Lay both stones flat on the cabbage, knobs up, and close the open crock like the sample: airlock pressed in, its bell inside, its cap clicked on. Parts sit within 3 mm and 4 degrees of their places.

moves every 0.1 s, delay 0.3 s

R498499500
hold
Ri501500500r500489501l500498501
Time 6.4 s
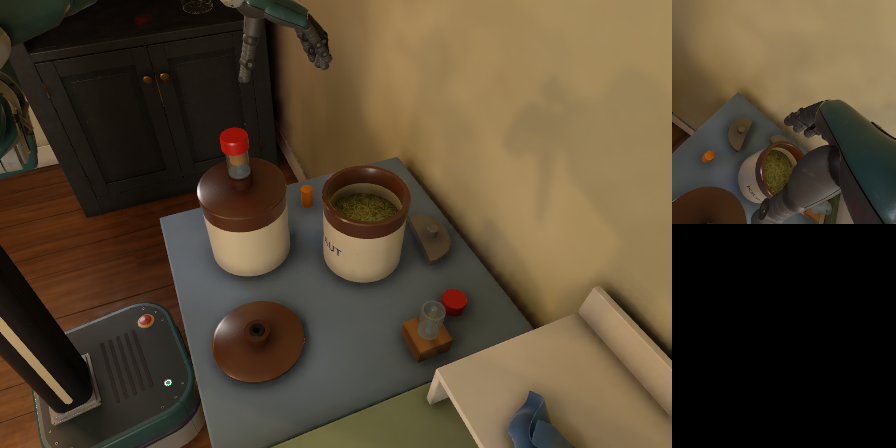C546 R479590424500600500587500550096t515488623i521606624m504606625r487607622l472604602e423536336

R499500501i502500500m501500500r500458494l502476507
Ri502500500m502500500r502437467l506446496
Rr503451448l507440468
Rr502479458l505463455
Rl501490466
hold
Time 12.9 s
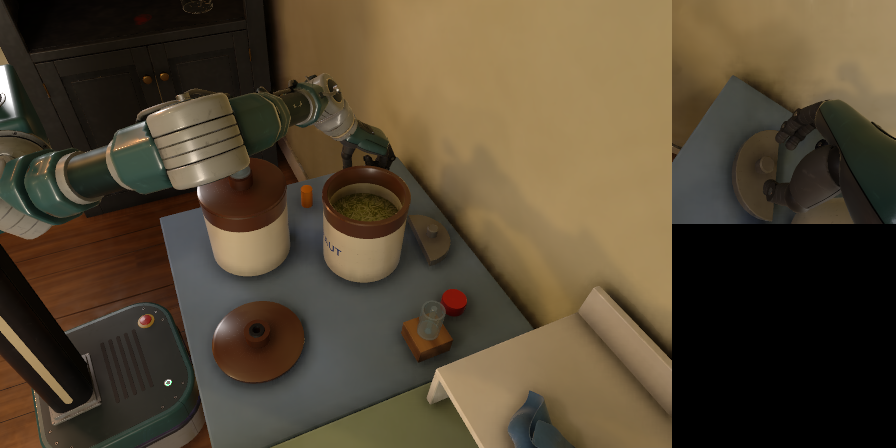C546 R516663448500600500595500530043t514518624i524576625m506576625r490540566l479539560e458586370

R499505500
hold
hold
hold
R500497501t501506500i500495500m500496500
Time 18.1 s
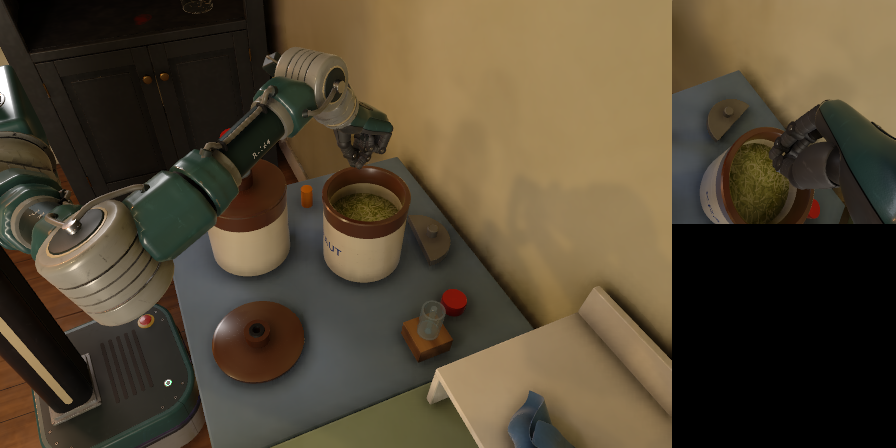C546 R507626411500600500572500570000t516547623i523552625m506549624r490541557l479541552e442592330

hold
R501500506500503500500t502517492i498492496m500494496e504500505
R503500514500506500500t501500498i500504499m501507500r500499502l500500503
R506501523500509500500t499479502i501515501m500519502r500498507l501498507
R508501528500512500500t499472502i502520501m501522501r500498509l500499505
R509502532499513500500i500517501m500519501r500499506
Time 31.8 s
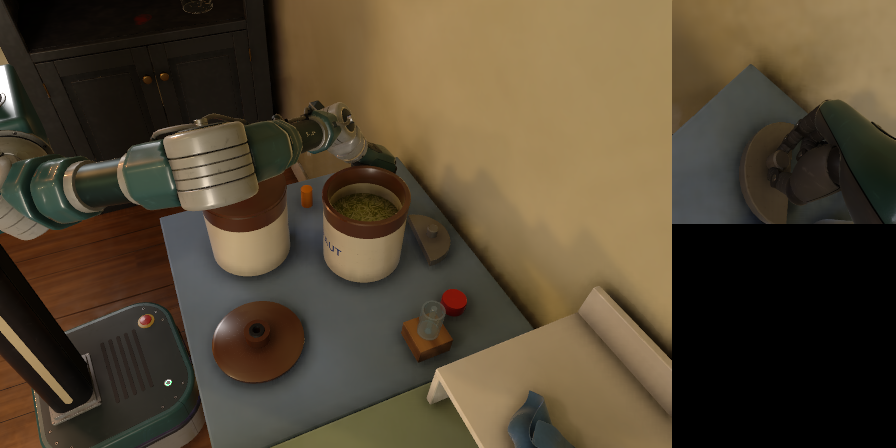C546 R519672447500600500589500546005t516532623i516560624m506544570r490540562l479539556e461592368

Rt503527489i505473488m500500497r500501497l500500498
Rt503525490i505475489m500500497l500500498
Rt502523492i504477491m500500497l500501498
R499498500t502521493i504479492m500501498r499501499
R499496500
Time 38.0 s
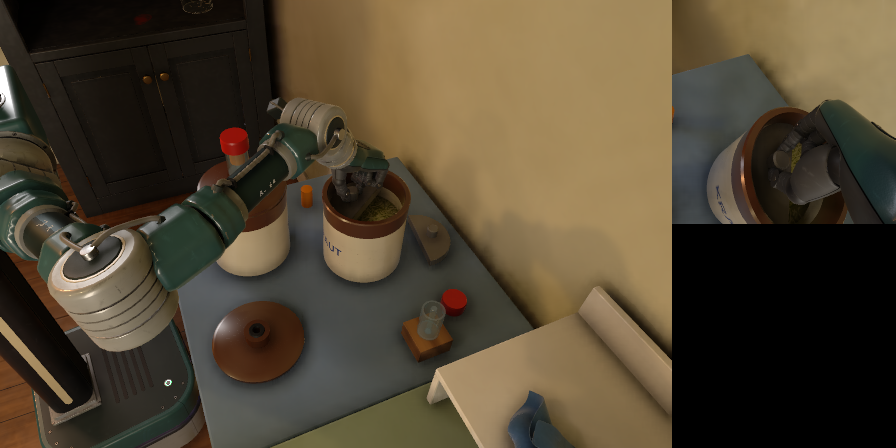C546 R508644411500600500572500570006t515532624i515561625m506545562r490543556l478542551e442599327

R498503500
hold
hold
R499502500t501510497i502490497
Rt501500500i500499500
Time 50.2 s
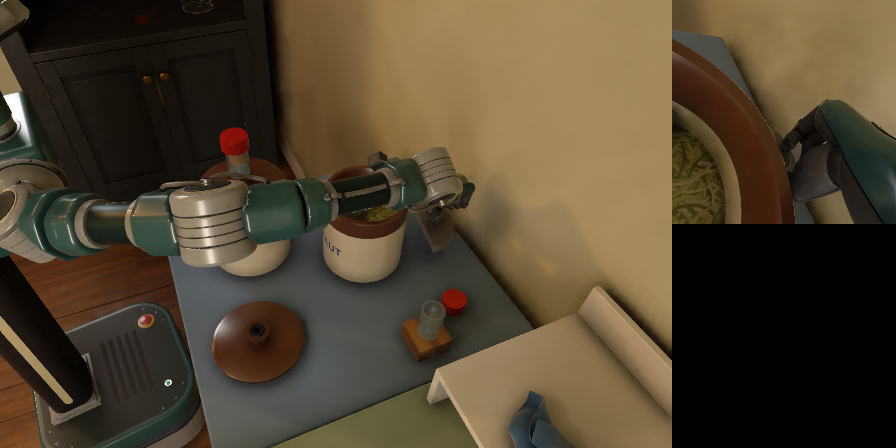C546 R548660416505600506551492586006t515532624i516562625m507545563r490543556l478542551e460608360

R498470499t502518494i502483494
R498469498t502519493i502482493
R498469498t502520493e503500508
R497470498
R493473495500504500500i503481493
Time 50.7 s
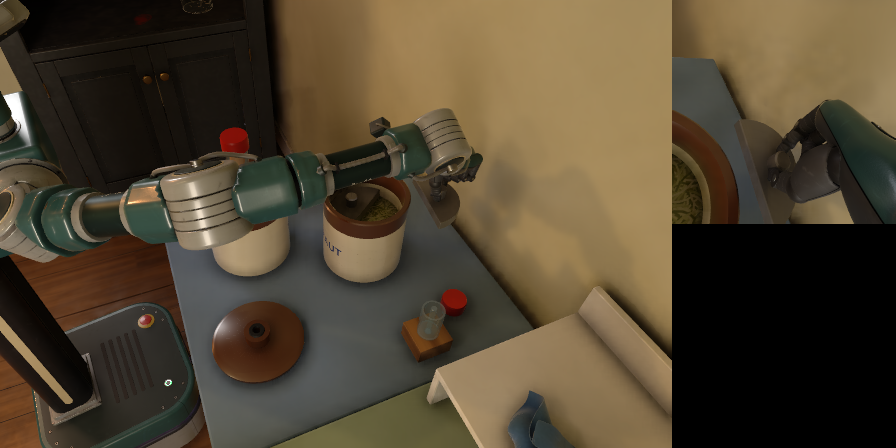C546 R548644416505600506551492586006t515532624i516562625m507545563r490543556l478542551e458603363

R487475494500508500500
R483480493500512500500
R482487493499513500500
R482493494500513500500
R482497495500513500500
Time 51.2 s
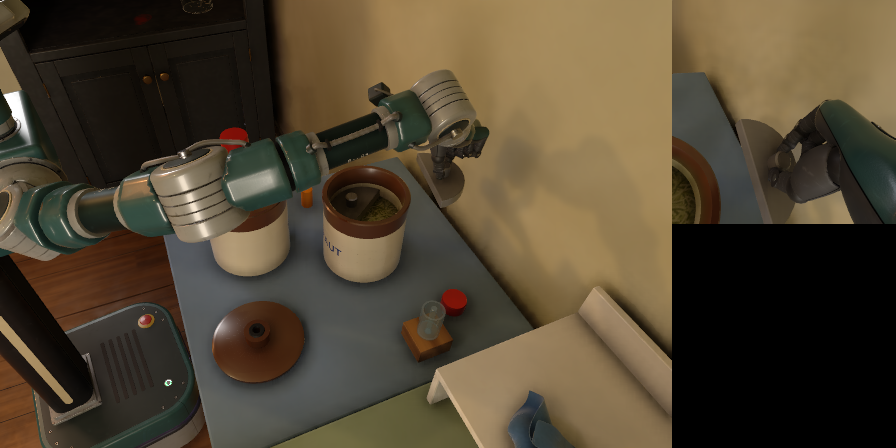C546 R546630414505600506556492583006t515532624i515562625m507545563r490543556l478542551e456598361

R483498496500514500500
R484497496500514500500
R484497496500513500500
R484498495500513500500
R483498495500514500500
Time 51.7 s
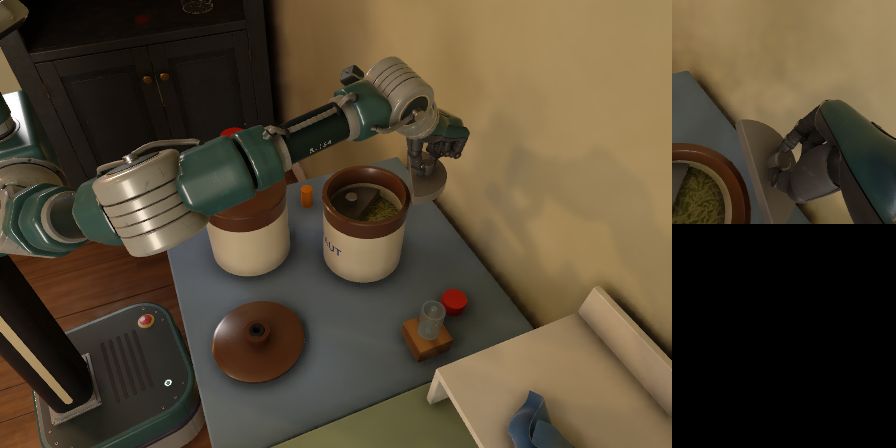C546 R537627410507600504574492567006t515532624i515562625m507545563r490543556l478542551e447590349

R481497495499514500500
R480498494499513500500
R480500493500513500500
R481502493500512500500e486492494
R482503494500511500500e490497493
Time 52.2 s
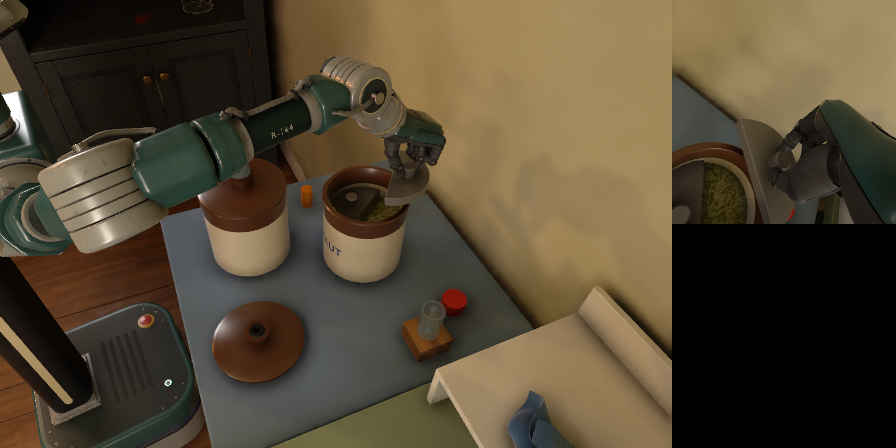C546 R529626408507600502589492546006t515532624i515562625m507545563r490543556l478542551e438582345

R486503496499508500500
R490502497499505500500
R494501499500503500500
hold
hold
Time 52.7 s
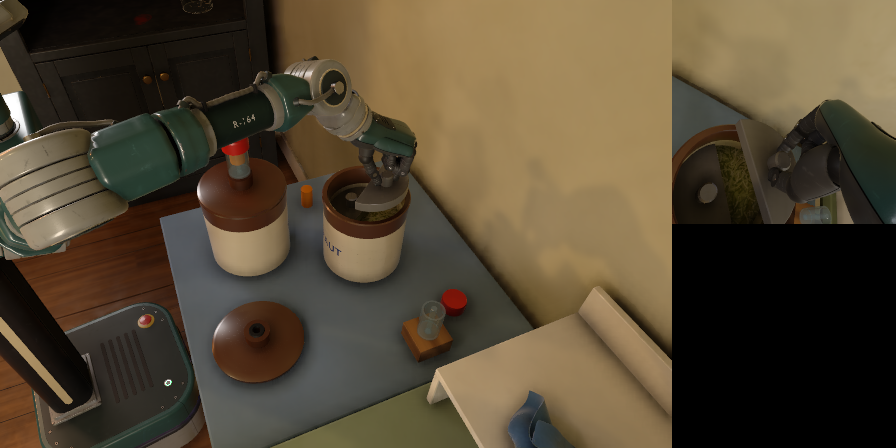C546 R520628404508600501596492527006t515532624i515562625m507545563r490543556l478542551e431578341

hold
R498500501
R498503501
R498507501
R499509500
R499510500
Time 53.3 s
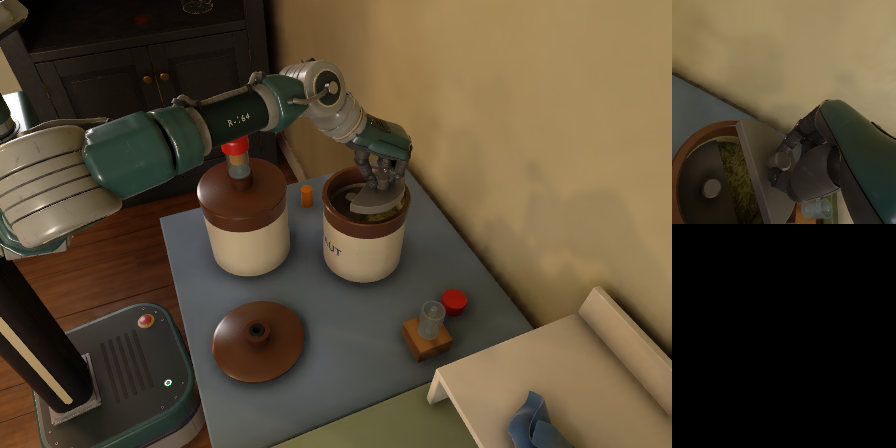C546 R519629404508600501597492524006t515532624i515562625m507545563r490543556l478542551e430577341

R498510500
R498510500
R498509500
R498509501
R498509501
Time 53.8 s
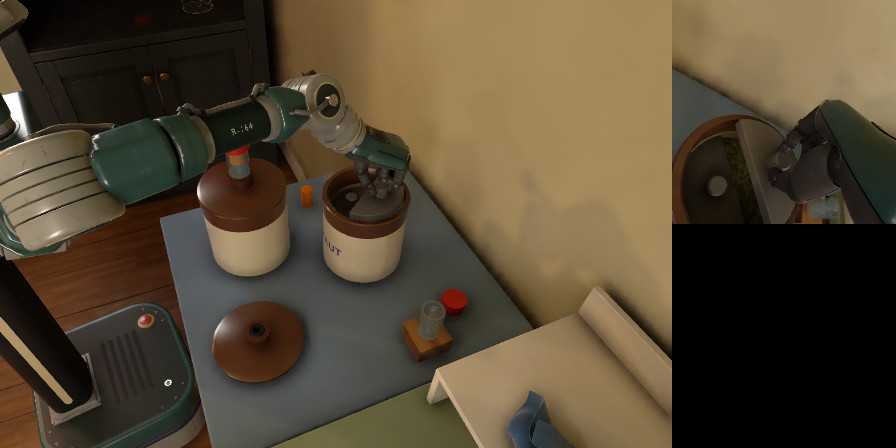C546 R519634404508600501597492524006t515532624i515562625m507545563r490543556l478542551e431578341

R498510500
R498510500
R498510500
R497510501
R497509501
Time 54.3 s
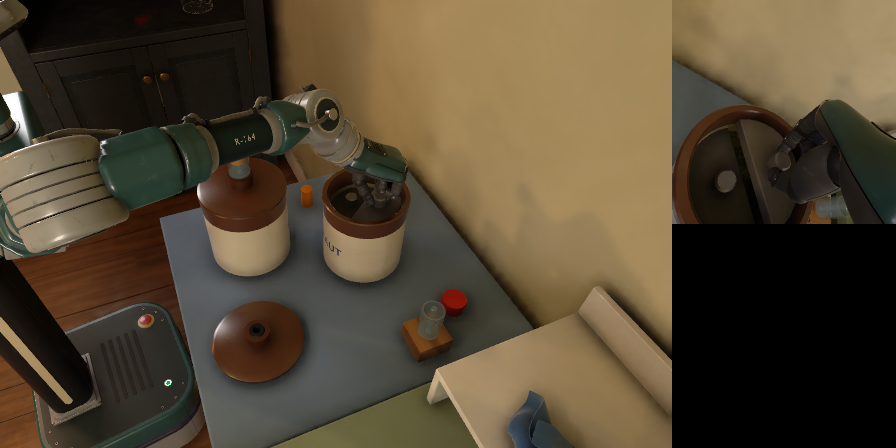C546 R519640404508600500597492524006t515532624i515562625m507545563r490543556l478542551e432579341

R498507500
R499505500
R499503500
hold
Rt502518494i503482494
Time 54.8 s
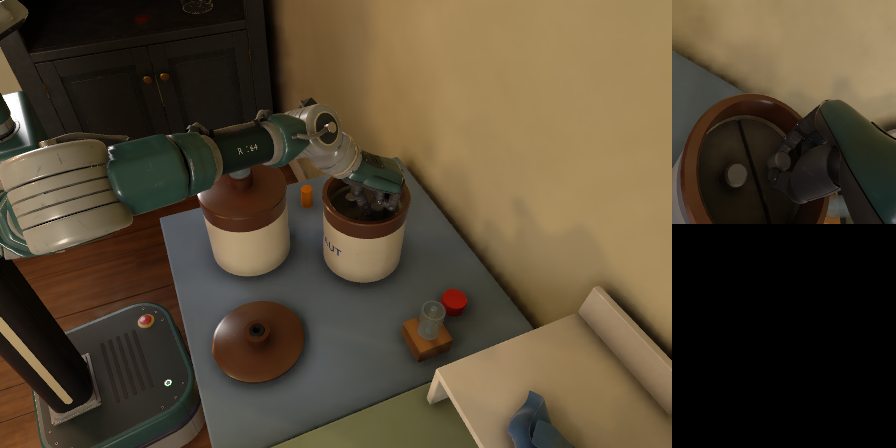C546 R518646404508600501597492524006t515532624i515562625m507545563r490543556l478542551e432580341

hold
hold
R500500501
Rt502516495i503483494
R500500501
R500500500i503484494
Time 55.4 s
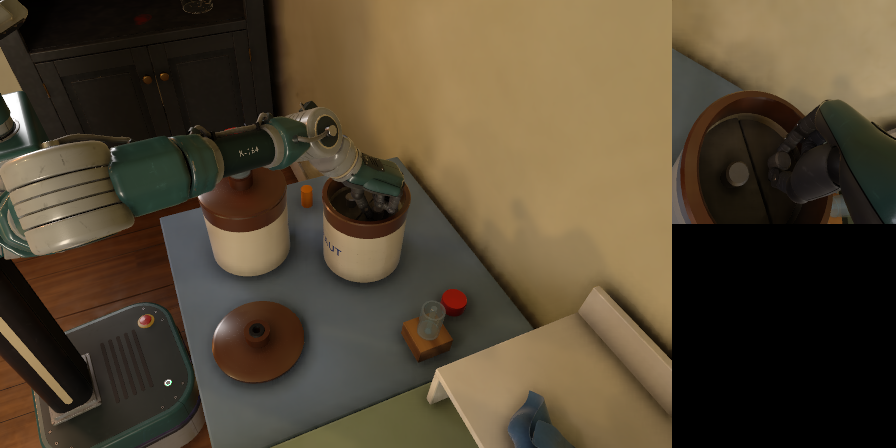C546 R518647404508600501597492524006t515532624i515562625m507545563r490543556l478542551e433581341

Rt502515495
hold
Rt499495500i499503500
Rt497483499i498508499
Rt497481498
R499501500i499510500
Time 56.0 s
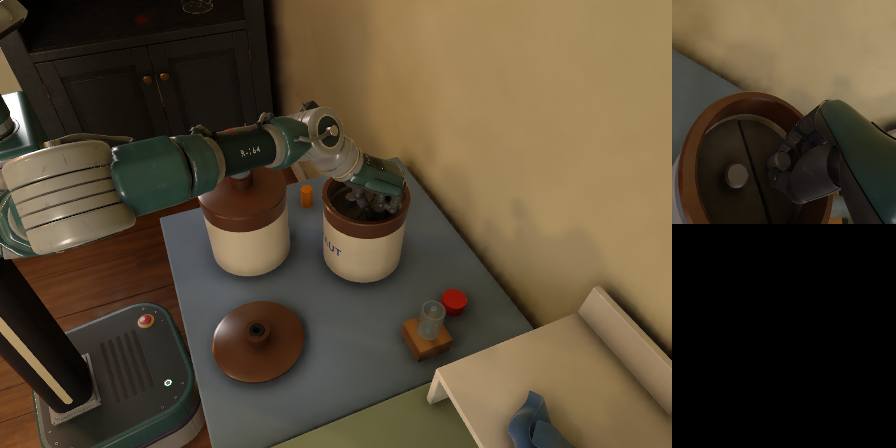C546 R519647404508600501597492524007t515532624i516562625m507545563r490543556l478542551e433581341

Rt499489500i499505501
Rt500492501i500501501
Rt500493501
Ri500498500
Ri500499500
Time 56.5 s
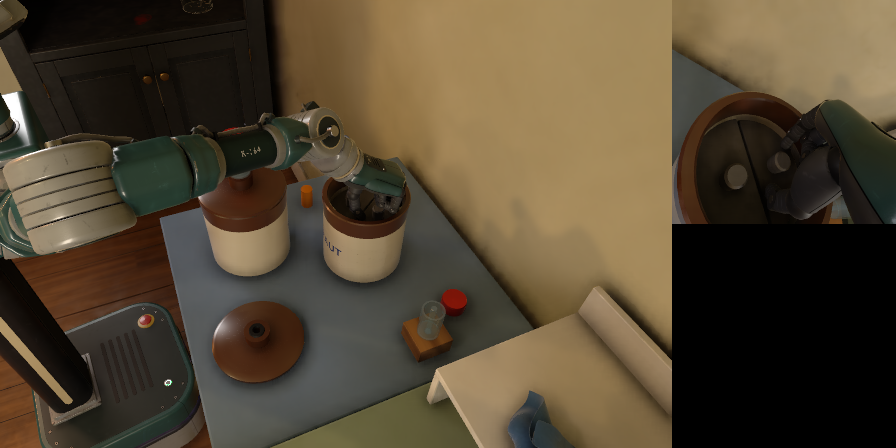C546 R519647404508600501597492524030t512514622i514573625m507545563r490543556l478542551e433581341

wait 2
R498496500
R498491500
R497482501i501500500
R496477501t500499500i503501500
R495475500i505501500
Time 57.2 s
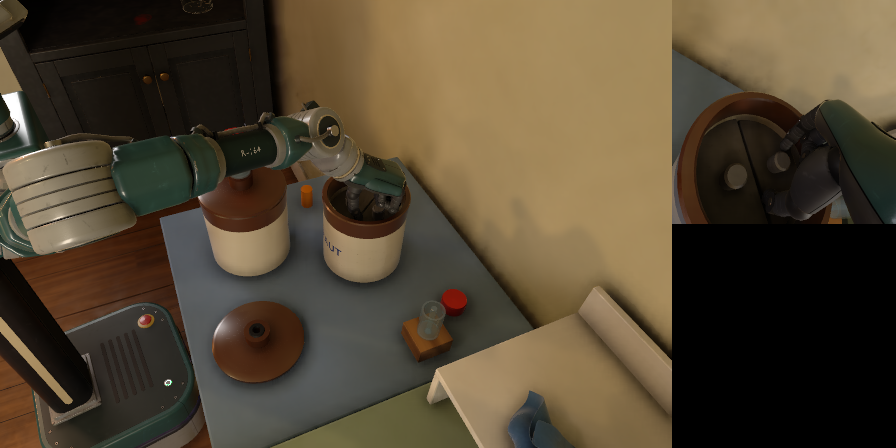C546 R519647404507600500597493524034t512509623i514571625m507545563r490543556l478542551e433581341

R495477499
R495478496i503501500
R494480493
R492483491
R492486491i501500500
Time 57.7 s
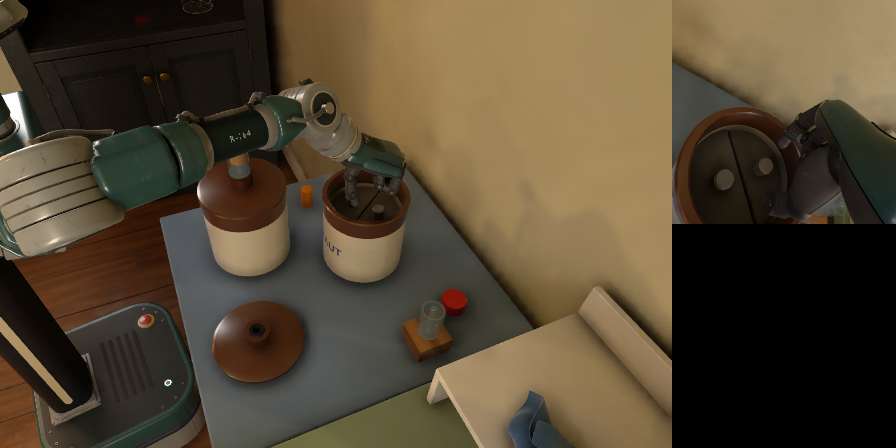C546 R518636403508600501597492524036t512507623i519572625m507545563r490543556l478542551e430579340

R493490493
R494494495
R496497497
hold
hold
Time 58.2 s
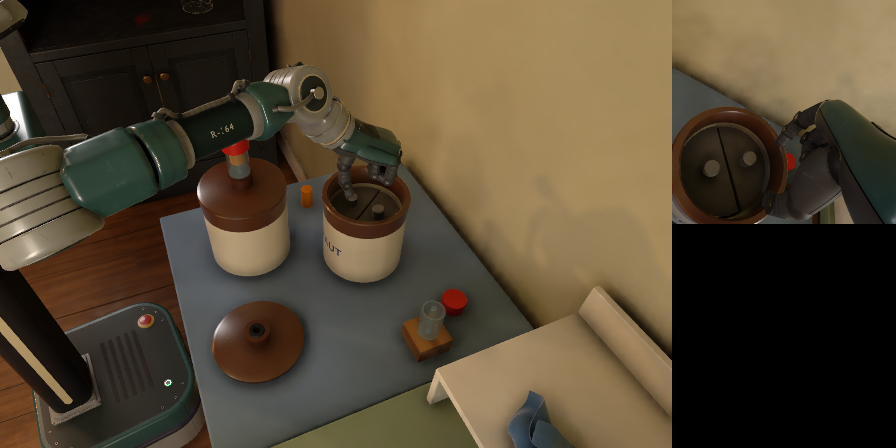C546 R515628399508600501597492524036t512507623i521572625m507545563r490543556l478542551e426579335

hold
R498499501i500502500
Rt501495501i500509501m499497510r499500500
Rt502490502i501522502m498506540r500499502l500499501
Rt503488501i502525500m499540558r500499503
Rt503490500i502521497m500556548r500497507l501497505
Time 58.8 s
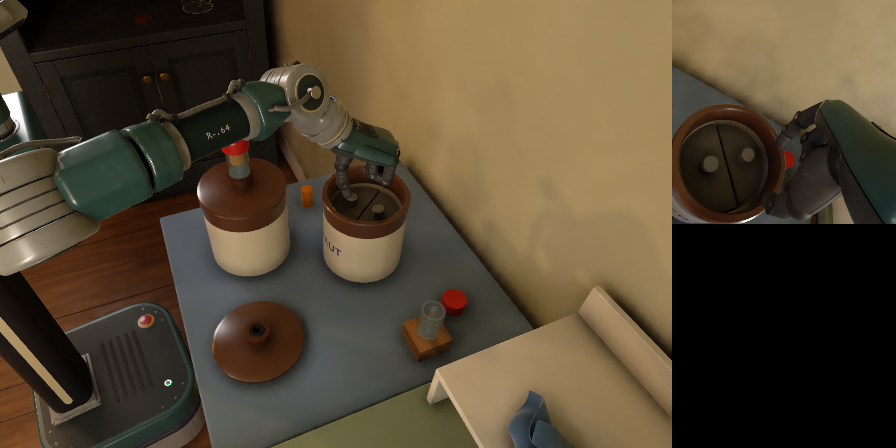C546 R514627398508600501597492524037t512507623i521574626m507545563r490543556l478542551e426579335

Rt501490498i502512497m501552520r500498508l500500506
Rm501527502l500499506
Rm501512499
Rr500500501l501499502
Rt500504501i500498500m500499500
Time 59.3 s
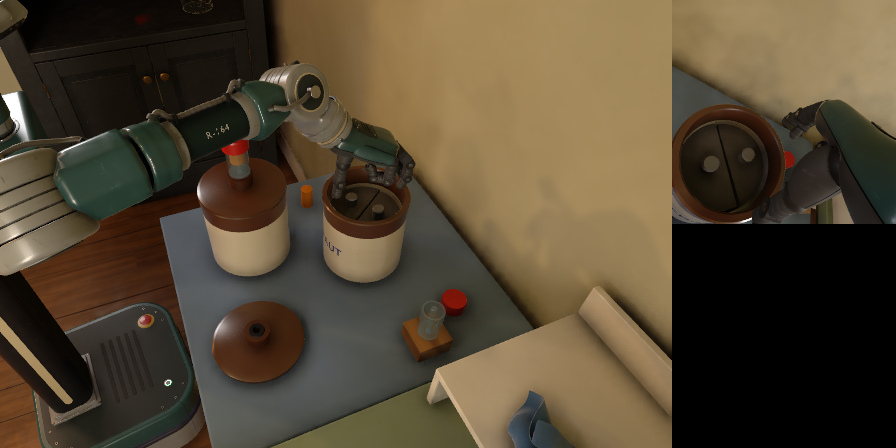C546 R514627398508600501597492524096t515490624i524605625m506599626r490540564l478540556e426579335

R495500496t500512502i500493501m500492500
R489500491500499501500t500516501i500489500m500488500
R481500484t500513500m500488500
R474500478499499501500t500510500i500496498m500488500e482511475
R471500475499499502500t500505500i500494499m500495500
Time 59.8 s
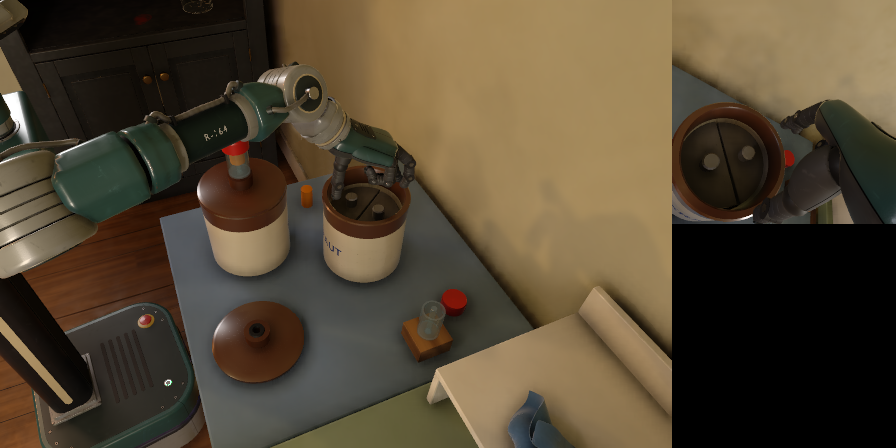C546 R513628397508600501597492524087t515496625i524597627m506600625r490540566l479539559e425580334

R470500475500498502500t500503500i500495500m500495500
R471502475500498502500i500495500m500497500
R471502474499498502500t500504500i500499500m500498500e478522475
R471504475499498502500t500499500i500499500
R471506477499498502500t500499500i500498500m500499500
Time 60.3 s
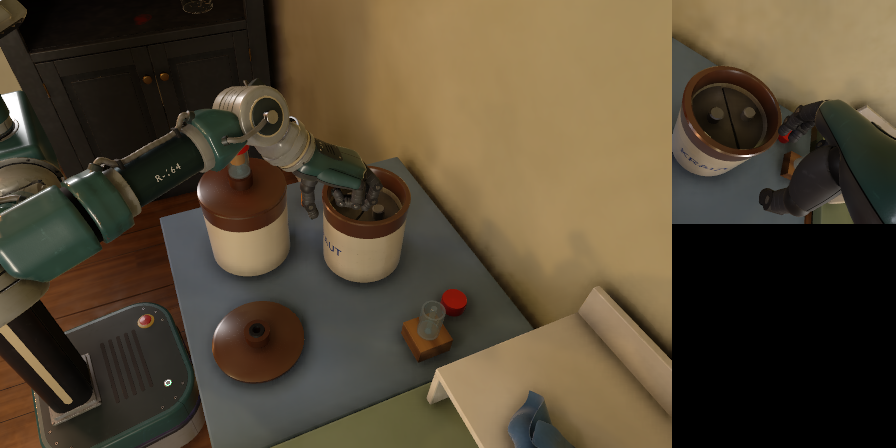C546 R499628385505600501596495527063t515509624i524587625m506586625r490540566l479539559e416587321

R472511479499498502500t500499500
R472514480500498502500i500499500
R473517479500498502500e467511488
R475520479499498502500
R477522480
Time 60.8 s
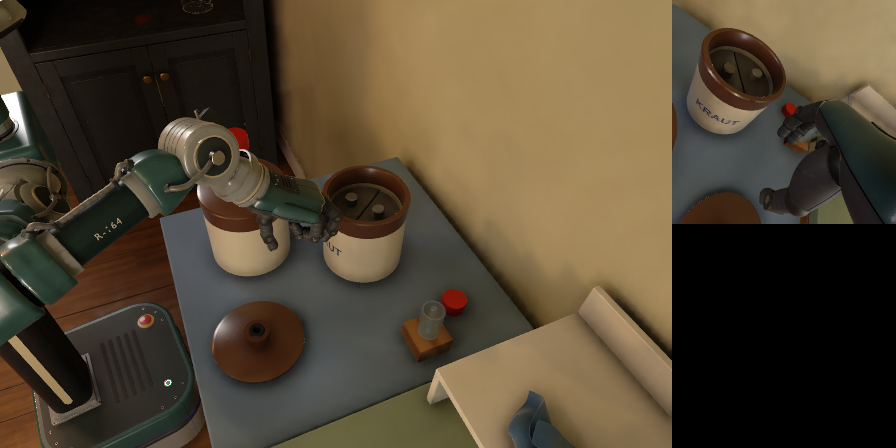C546 R484632372503600500595497531061t515509624i524584625m506585625r490540566l479539559e403599308

R479523483500499502500
R481526486
R485531489
R489531493
R492529495
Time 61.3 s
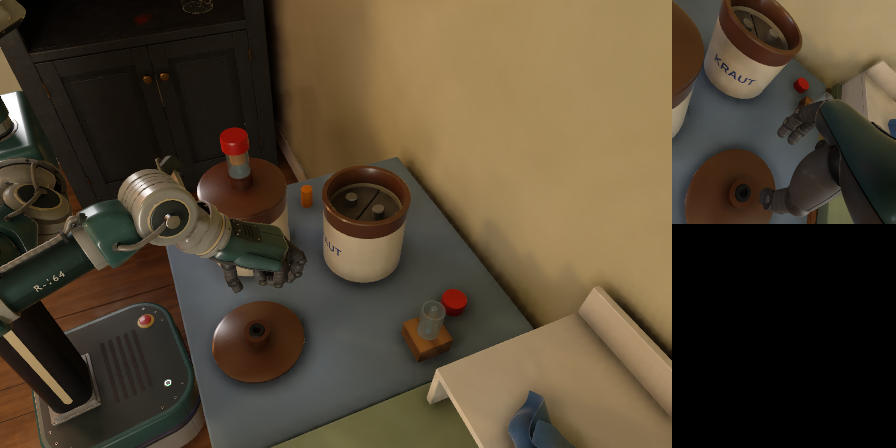C546 R472644362500600501594500533060t515509624i524584625m506584625r490540566l479539559e385603304

R494524497
R497517499
R499509500
hold
R499500501
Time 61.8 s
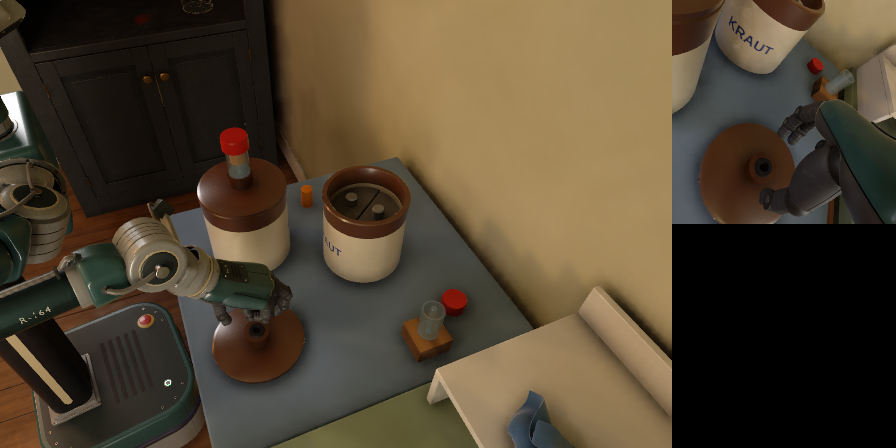C546 R467659358499600501594500533060t515509624i524584625m506584625r490540566l479539559e377605303

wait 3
R500500501
R501500501
R502500501
R501500501
hold
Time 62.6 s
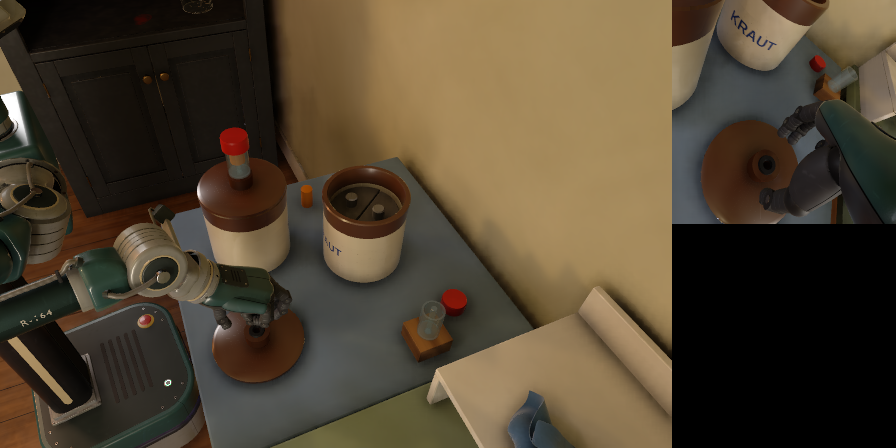C546 R467660358499600500594500533060t515509624i524584625m506584625r490540566l479539559e376605303

hold
R499503501
R499507500
R499510500
R499512500
R499514499
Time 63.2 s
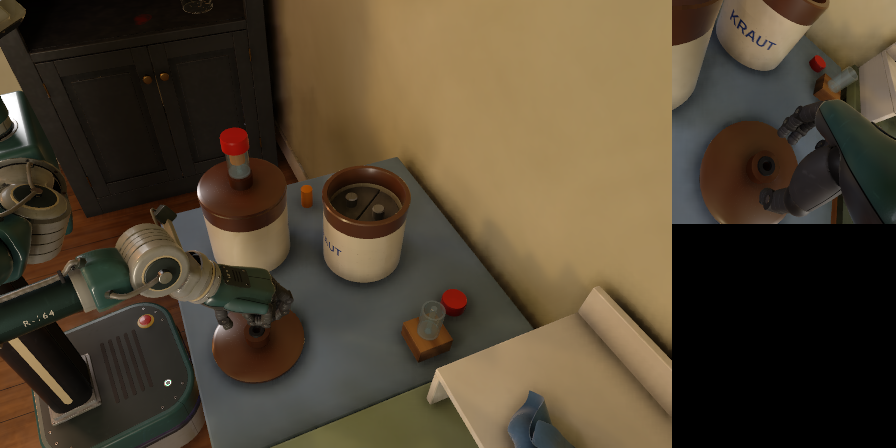C546 R467661358499600500594500533060t515509624i524584625m506584625r490540566l479539559e377605303

R500514499
R500513500
R500511501
R500509500
R500506500
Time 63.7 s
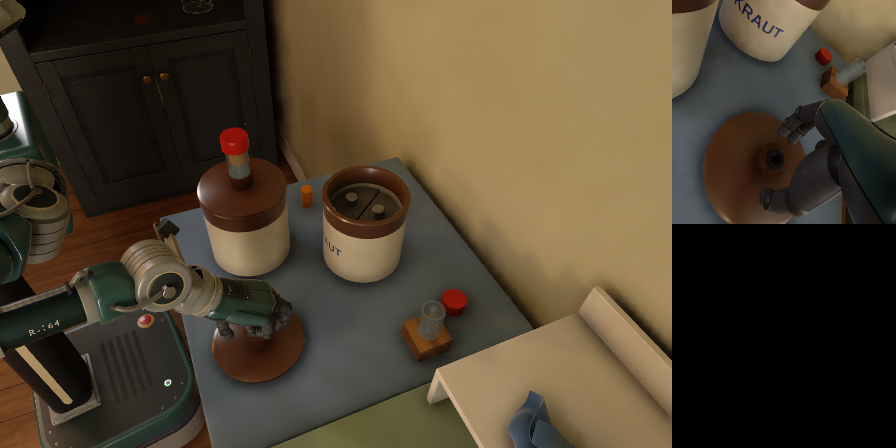C546 R467667357499600500594500533060t515509624i524584625m506584625r490540566l479539559e377605303

hold
R500500501
R500500501
hold
Rt500503500i500497500m500497500
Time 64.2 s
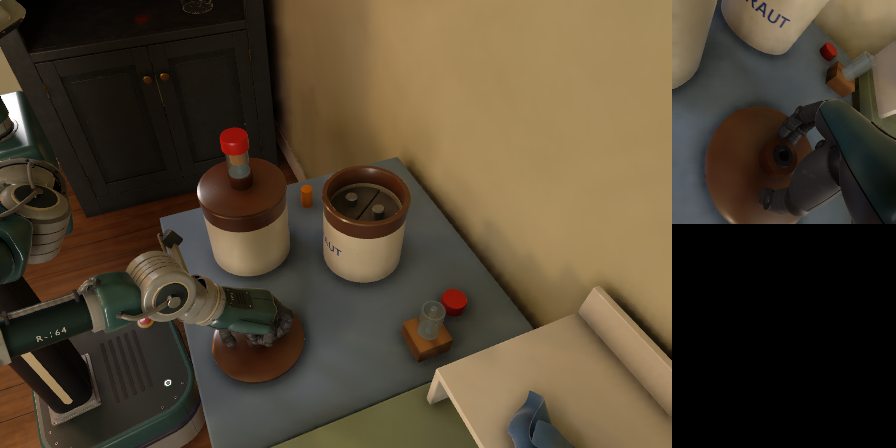C546 R467672357499600500594500533060t515509624i524584625m506584625r490540566l479539559e378606303

Rt500508500i500491500m500491500
Rt500512500i500488500m500488500
Rt500511500i500489500m500489500
Rt500504500i500501500m500498500
Rt501505499i499497499m500497498r500500499
Rt502518495i499490498m500491496r500500497l500501498
Rt502528491i499485497m500486495
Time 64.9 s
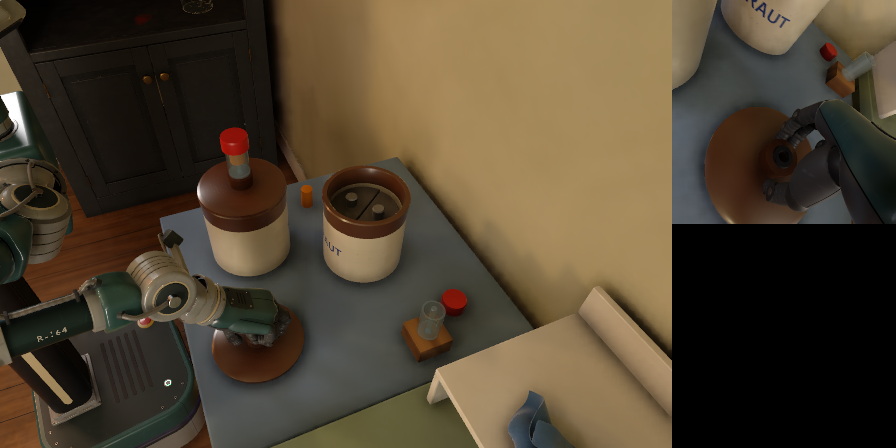C546 R468672357500600500594500533039t515520625i524574626m506574626r490540566l479539559e378606303

Ri499485496m499486495r500500497l501500497
Rt502529491i498482496m499482495r500500497l501500498
Rt502528491r500500497l500500498
Rt502527491i498483496m500485495r500500497l500500498
Rt502524493i498486497m500487496r500500497l500500498
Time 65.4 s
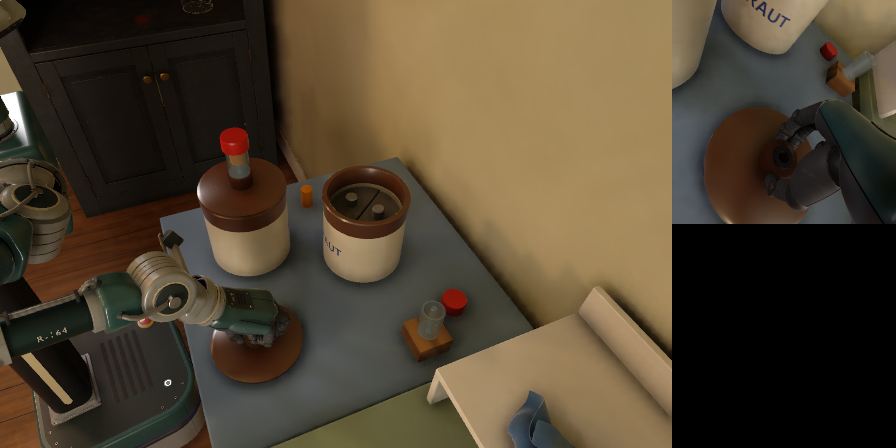C546 R467672357499600500594500533033t516524624i524573625m506572624r490540562l479539556e378606303

Rt501520494i498488497m501489496l500501498
Rt501517495i499489498m501491497r500501498l500501498
Rt500515496i499490498m501492497l500501498
Rt500514497i499491499m500492498
R499499501t500514497i498492498r499501499l500501499
R499496501
